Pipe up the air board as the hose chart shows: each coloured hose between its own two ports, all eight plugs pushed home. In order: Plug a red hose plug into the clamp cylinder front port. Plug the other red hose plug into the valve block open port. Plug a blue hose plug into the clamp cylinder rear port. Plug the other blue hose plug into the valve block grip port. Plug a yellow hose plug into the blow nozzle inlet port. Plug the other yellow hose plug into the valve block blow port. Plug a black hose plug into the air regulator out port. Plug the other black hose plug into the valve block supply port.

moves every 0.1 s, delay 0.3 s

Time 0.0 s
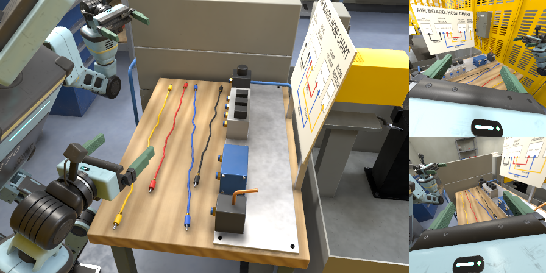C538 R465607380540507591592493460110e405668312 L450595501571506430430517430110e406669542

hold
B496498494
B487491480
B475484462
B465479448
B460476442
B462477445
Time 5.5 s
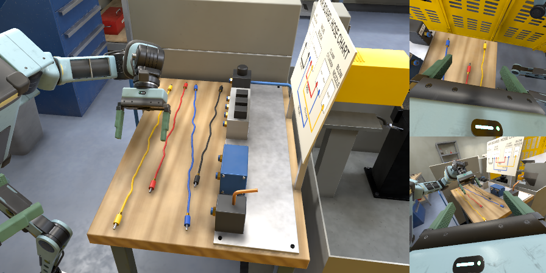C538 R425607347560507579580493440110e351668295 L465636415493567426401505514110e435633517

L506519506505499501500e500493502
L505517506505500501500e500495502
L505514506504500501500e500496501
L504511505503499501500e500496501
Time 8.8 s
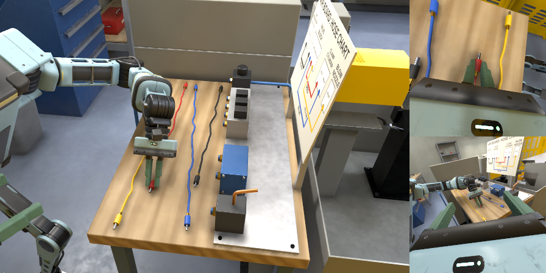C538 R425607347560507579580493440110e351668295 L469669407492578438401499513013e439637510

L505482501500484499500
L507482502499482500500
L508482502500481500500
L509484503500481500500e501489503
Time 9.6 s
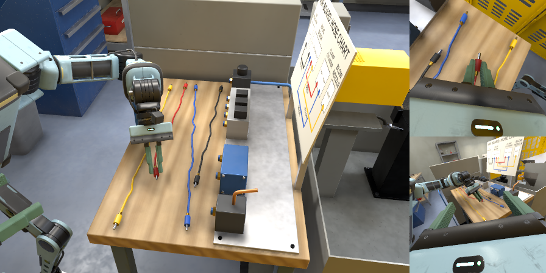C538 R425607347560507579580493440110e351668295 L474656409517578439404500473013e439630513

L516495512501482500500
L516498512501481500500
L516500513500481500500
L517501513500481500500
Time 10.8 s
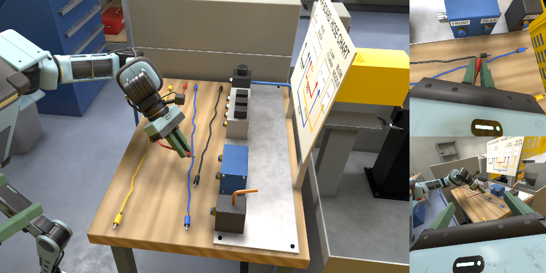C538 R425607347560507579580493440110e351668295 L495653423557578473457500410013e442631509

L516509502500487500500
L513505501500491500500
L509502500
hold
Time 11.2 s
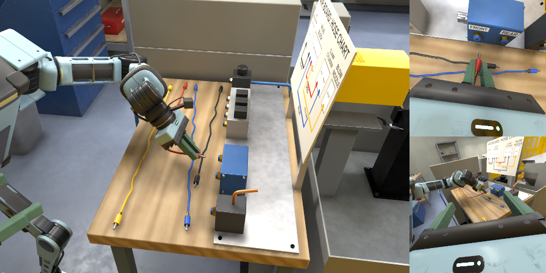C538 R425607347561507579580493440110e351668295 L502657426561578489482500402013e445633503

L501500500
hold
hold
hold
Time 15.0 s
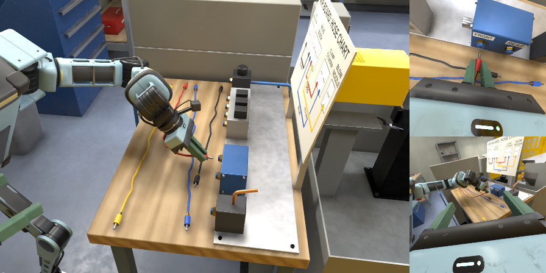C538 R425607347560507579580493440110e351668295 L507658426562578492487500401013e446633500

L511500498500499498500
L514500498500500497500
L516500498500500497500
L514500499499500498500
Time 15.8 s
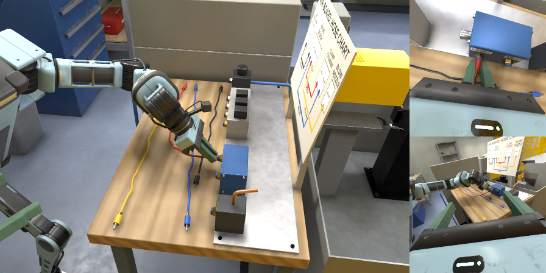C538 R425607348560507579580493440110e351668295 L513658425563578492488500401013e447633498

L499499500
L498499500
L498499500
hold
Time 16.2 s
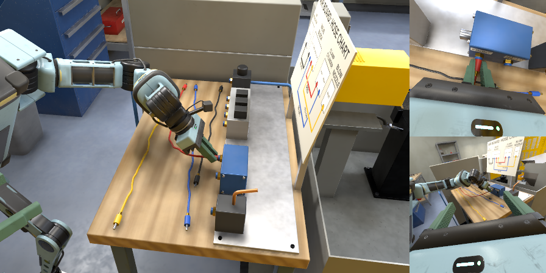C538 R425607347561507579580493440110e351668295 L513658425562578492487500401013e447633498

hold
L498499500500500500522
hold
hold
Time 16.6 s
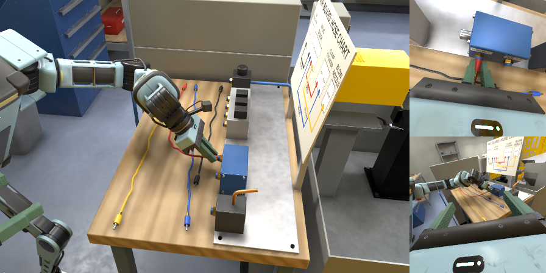C538 R425607347560507579580493440110e351668295 L513658425563578492487500401013e447633498

hold
L499499500
L494490503500499500500
L488481508500496500500
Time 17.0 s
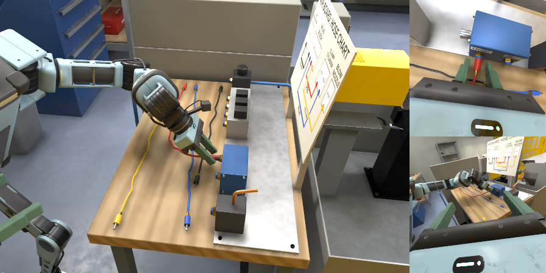C538 R425607347560507579580493440110e351668295 L512658425563578492488500401035e447633498

L484478520500490500500
L483480532500485500500
L485486540500483500500
L488493545500482500500e489491523
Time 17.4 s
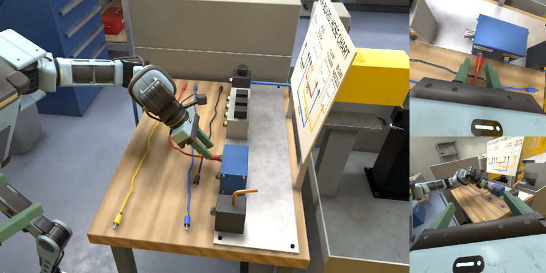C538 R425607347560507579580493440110e351668295 L508651429563578497495500400035e446631500

L490498547500481500500e488492523
L491499548500481500500e487493522
L490501547501482501500
L490500547501482500500
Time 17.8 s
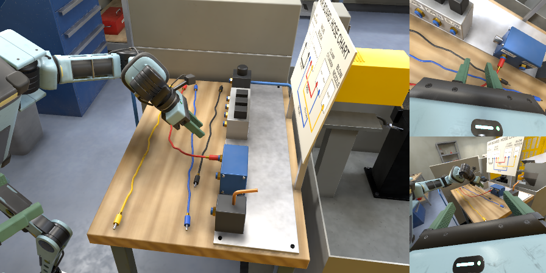C538 R425607347560507579580493440110e351668295 L502647448562577513521499402035e442627510

L491500547500482500500
L490500547500482500500
L490500547501482500500
L490500546501482500500
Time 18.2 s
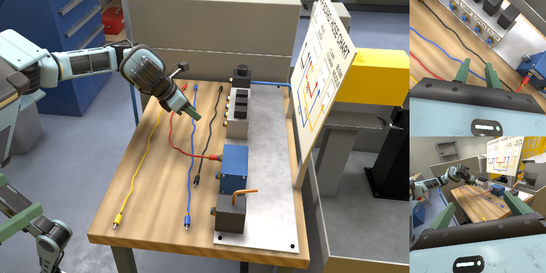C538 R425607347560507579580493440110e351668295 L498647468557577529546499411035e435625520

L490501546501481500500
L490501546500481500500
L489503545500482500500
L489505545501482500500
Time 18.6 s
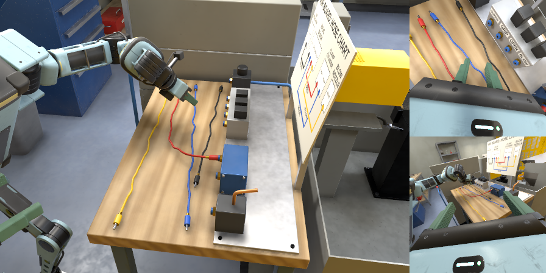C538 R425607347560507579580493440110e351668295 L494648486548577542566500425035e429622526

L489507545501482500500
L489509544500482500500
L489511543500482500500
L489512542501483500500
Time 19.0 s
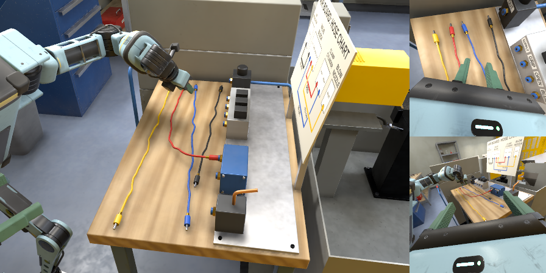C538 R425607347560507579580493440110e351668295 L489650508533577555586500449035e419617535

L491511535501486500500
L493508526500489500500
L497504514500494500500
hold
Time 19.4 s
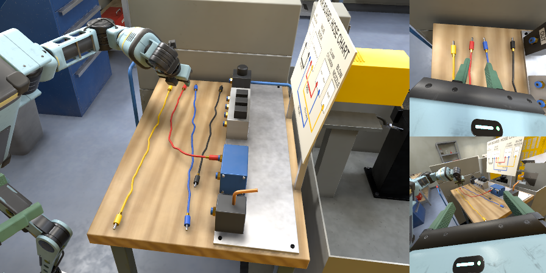C538 R425607347560507579580493440110e351668295 L484655526519576562596500472035e413614539

L500501500
L500500499500500500500
L500500500
hold
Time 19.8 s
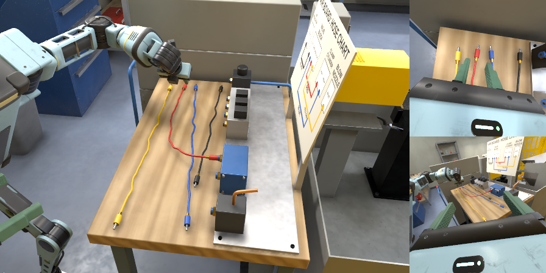C538 R425607347560507579580493440110e351668295 L483656529515576563597500477035e412613539

L500500500
hold
L500501501
L502509509
L504518518
L505526523
L504529523
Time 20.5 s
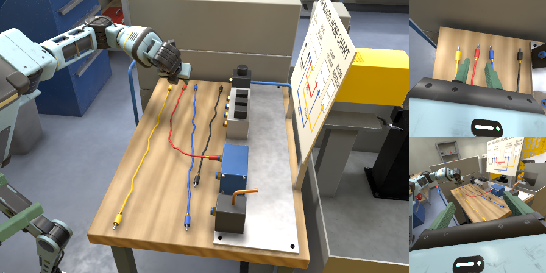C538 R425607347560507579580493440110e351668295 L483657530515576563597500477035e411613539

L503522516500500500500
L502512507
L501505501
L500501500
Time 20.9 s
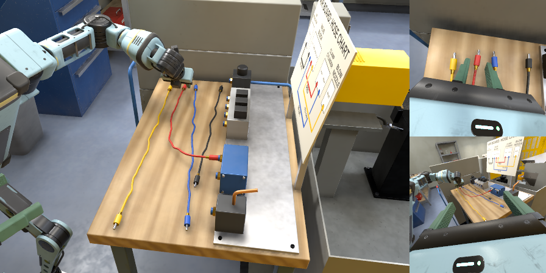C538 R425607347560507579580493440110e351668295 L485666538515576563597500477035e410612540

L500501500500500500465
hold
hold
hold
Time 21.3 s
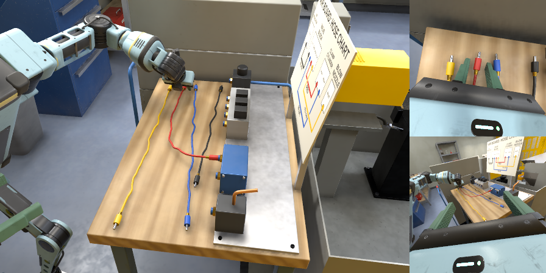C538 R425607347560507579580493440110e351668295 L486669540515576563597500477034e410612540

hold
hold
L500495499500501501500
L501485498500504501500
L504476495500509500500
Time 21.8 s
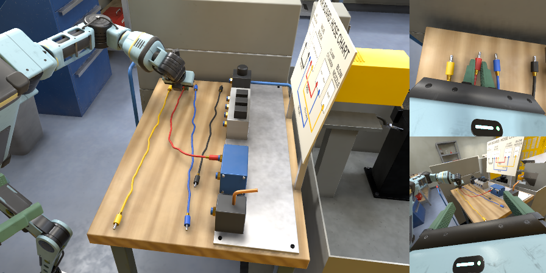C538 R425607347560507579580493440110e351668295 L486669540515576563597500477013e410612540

L506472491499515499500
L508473486500518500500e489492505
L509476480500519500500e493497503
L510482475500519500500e496500502
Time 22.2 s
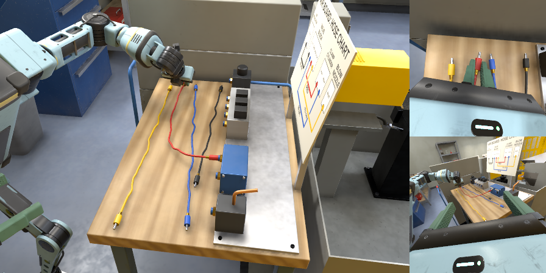C538 R425607347560507579580493440110e351668295 L487661538523576560593500464013e407609541

L510488471500519500500
L510493468500520500500
L510497467499519500500
L509499467499519500500
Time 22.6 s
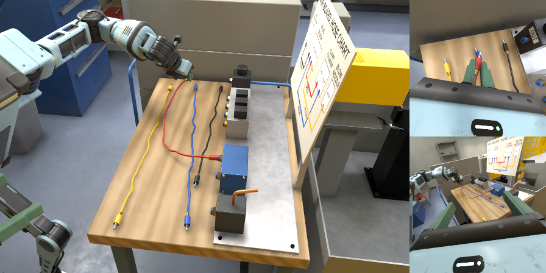C538 R425607347560507579580493440110e351668295 L491652527539576552579500439013e406609542

L509500467500519500500
L509500467500519500500
L508500466500519500500
L508500466499520500500
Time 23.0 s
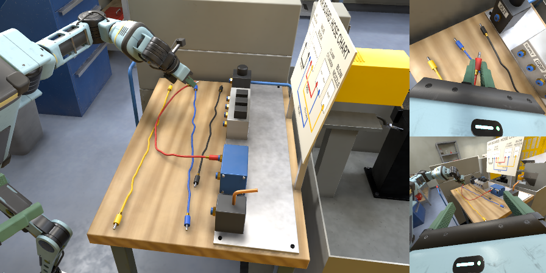C538 R425607347560507579580493440110e351668295 L495651513552576538559500419013e407610541

L509501466499520500500
L509502466500519500500
L510503467500519500500
L512506469499519500500
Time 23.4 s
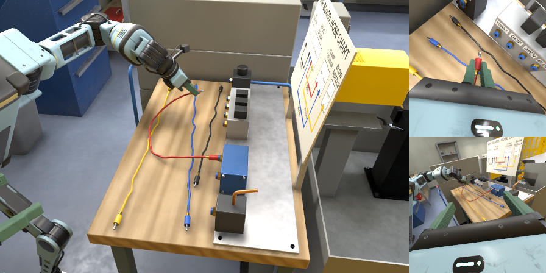C538 R425607347560507579580493440110e351668295 L499651499561576521533500406013e410611540

L515510471499519500500
L518512476500518500500
L522513481500516500500
L519511487499512499500
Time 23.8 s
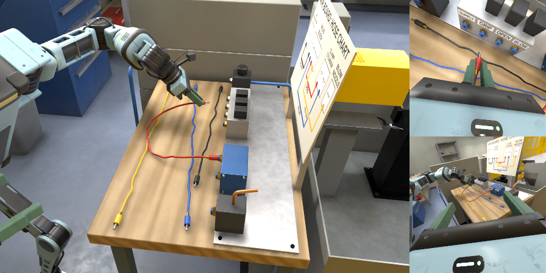C538 R425607347560507579580493440110e351668295 L504654485564577503505500400013e414615538

L512506493
L505501498500501500500
L502499500
hold
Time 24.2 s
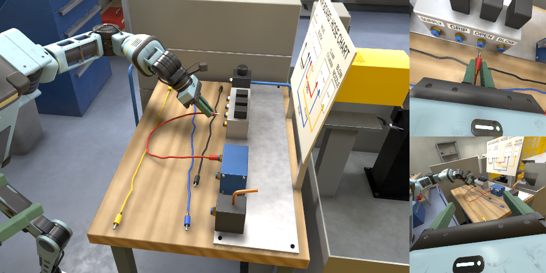C538 R425607347560507579580493440110e351668295 L512658479564576492487500401013e419619535

hold
hold
hold
hold
hold
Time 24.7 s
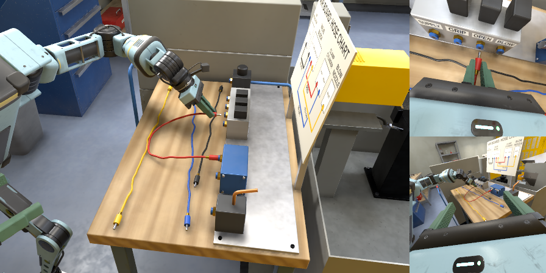C538 R425607347560507579580493440110e351668295 L513658479564576492487500401013e419619534

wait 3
L503500500500500499500
L506500501
L507500501
L507500500500499499500
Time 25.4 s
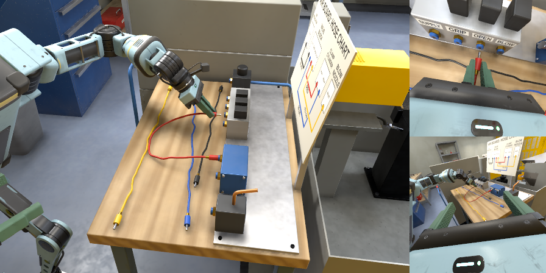C538 R425607347560507579580493440110e351668295 L513658479564576492488500401013e419619534

L509500498
L512500498500500498500
L514500499
L515500499499500497500
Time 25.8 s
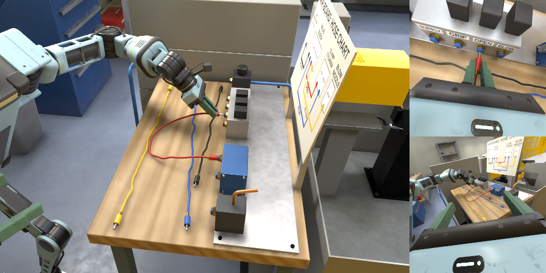C538 R425607347560507579580493440110e351668295 L516658479565575492488500401013e421621533

L513500499500500498500
L511500499500500499500
L509499499500500499500
L508499500500500499500
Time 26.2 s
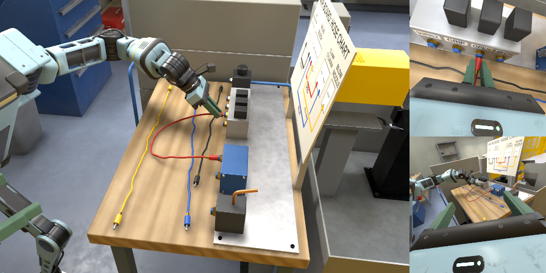C538 R425607348560507579580493440110e351668295 L519658478566575492488500401013e423622531

L503500500
L498500501
L497500500499500499500
hold
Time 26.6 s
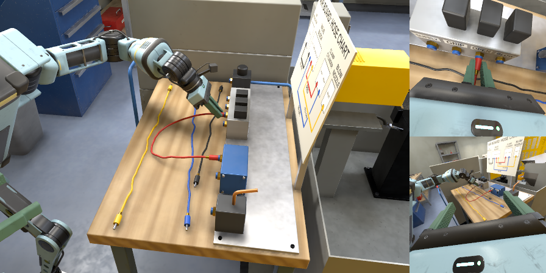C538 R425607347560507579580493440110e351668295 L519658478564577492488500401013e424622531

hold
L498499500500500501522
hold
hold
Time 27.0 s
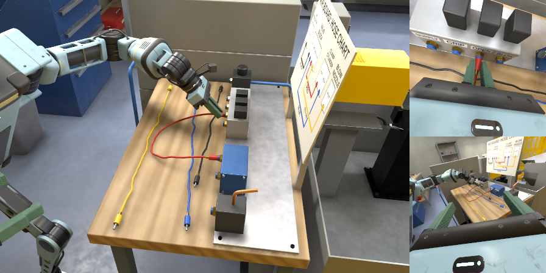C538 R425607347561507579580493440110e351668295 L519658478565575492488500401013e423622532

hold
hold
hold
L499500500
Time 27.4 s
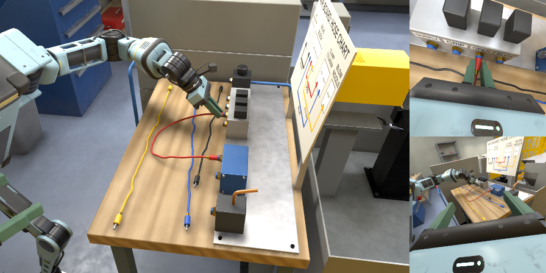C538 R425607347560507579580493440110e351668295 L519658478565576492488499401013e423622532

hold
L499499500
L494490499500501500500
L488480495500503499500
L485477485500509500500
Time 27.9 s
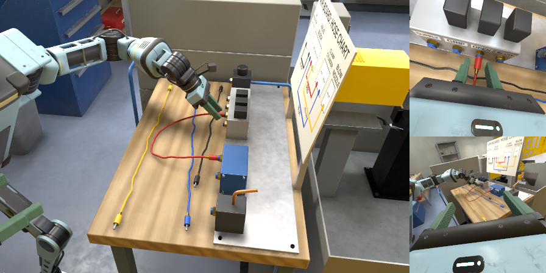C538 R425607347560507579580493440110e351668295 L518658479565576492488499401035e423622532

L484480474500515500500
L487486466500518500500e505496497
L490493462500518500500e509501493
L492496459500518500500e513507489
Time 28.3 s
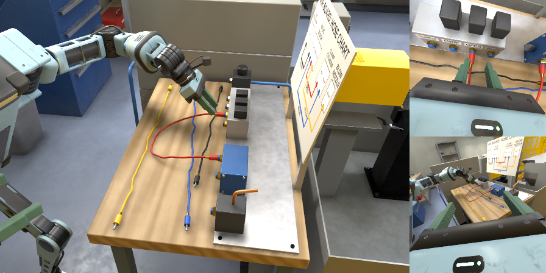C538 R425607347560507579580493440110e351668295 L512649472564575483475500403035e421619533

L493500459500518500500e514507488
L494500459500518500500
L493500459500518500500
L493500459499518500500
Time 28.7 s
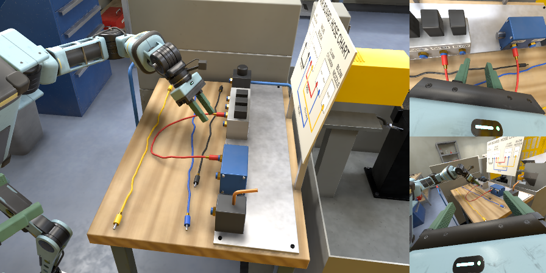C538 R425607347560507579580493440110e351668295 L508647455557575467450500413035e426621529

L493500460499518500500
L493500460500517500500
L492500460500517500500
L492501460500518500500
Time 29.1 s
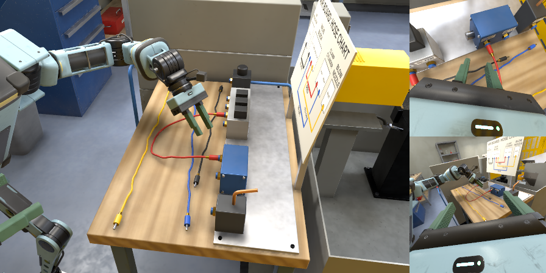C538 R425607347560507579580493440110e351668295 L505647437546575453429500430035e433624522

L492503460500518500500
L492504460499518500500
L492506461499518500500
L492508462500518500500
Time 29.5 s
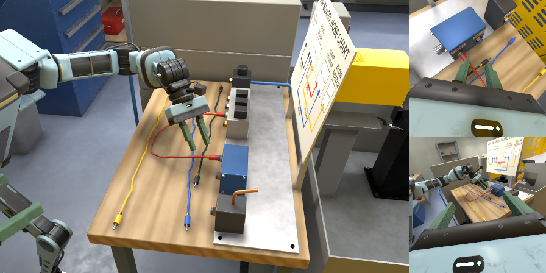C538 R425607347561507579580493440110e351668295 L502648420532576443413500452035e441628511

L492510462500517500500
L492511463500517500500
L492512465500517500500e510504470
L494510470499515500500
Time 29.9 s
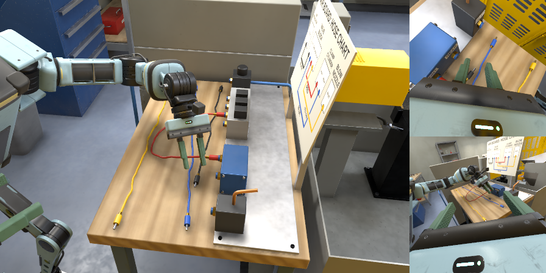C538 R425607347561507579580493440110e351668295 L499651403515575436403500477035e447632498

L496508478499511499500
L497505489
L499502497500501500500
L500500500
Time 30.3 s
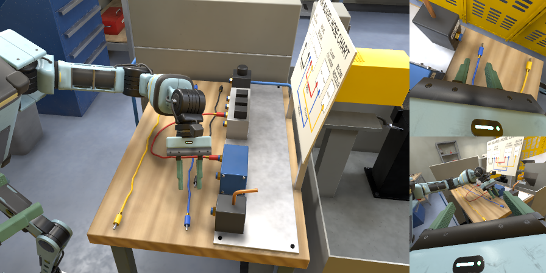C538 R425607347561507579580493440110e351668295 L496655390501575434400500499035e451634486

hold
hold
L499508490500501500500
L499517480
L498526474500501500500
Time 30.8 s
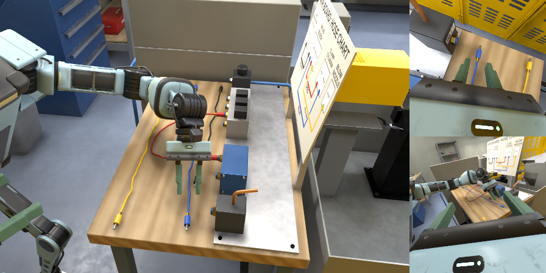C538 R425607347560507579580493440110e351668295 L495656389500575434400500500035e451634486

L498528476500501500500
L499522484
L500512492
hold
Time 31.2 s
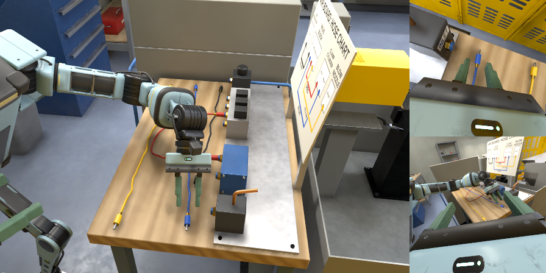C538 R425607347560507579580493440110e351668295 L495664380499575434400500501035e451638478

hold
L500500500500500500465
hold
hold
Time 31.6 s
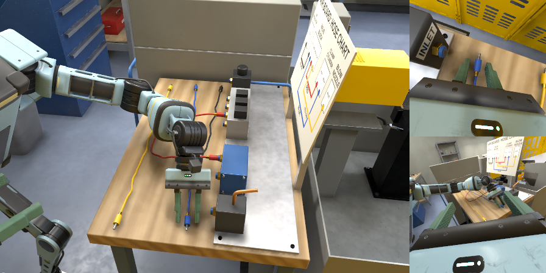C538 R425607347560507579580493440110e351668295 L495669377499575434400500502035e451640476

hold
hold
hold
L500499500
